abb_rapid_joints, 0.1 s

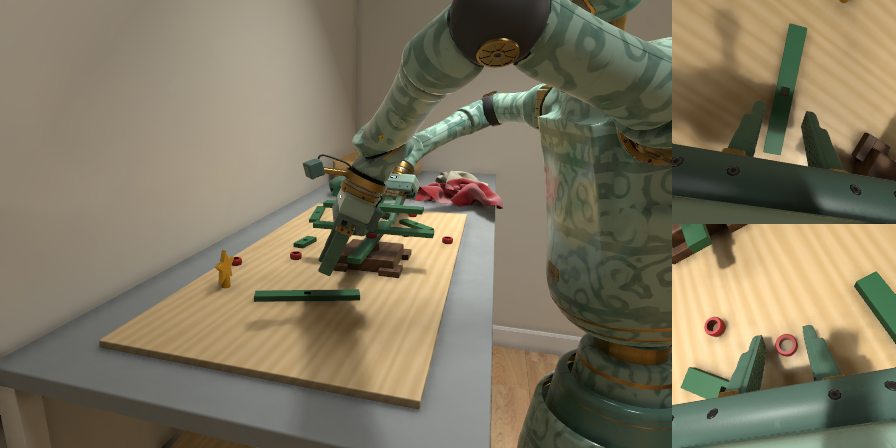R joints 102 80 -111 113 -75 42 -63, 480 -289 35, 29 61 -73, 90 -44 -2, 40. L joints 128 28 -130 110 -123 67 76, 564 158 76, 41 6 -91, 14 -99 0, 40. Torso joints 228. Base. Camera 467 888 341, 11 -96 -26, -99 -11 0
T_ROB_R: MoveAbsJ [101.8,80.0,-111.0,112.5,-74.6,42.4,-62.7], vmax, fine, tool0;
T_ROB_R: g_MoveTo 40.1;
T_ROB_L: MoveAbsJ [128.4,28.2,-129.7,110.1,-122.9,66.6,75.6], vmax, fine, tool0;
T_ROB_L: g_MoveTo 40.4;
Set_torso [227.8];
Set_base [0.0,0.0,0.0];

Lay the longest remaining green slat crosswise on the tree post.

T_ROB_R: MoveAbsJ [101.1,79.6,-111.2,112.3,-74.5,41.3,-62.7], vmax, fine, tool0;
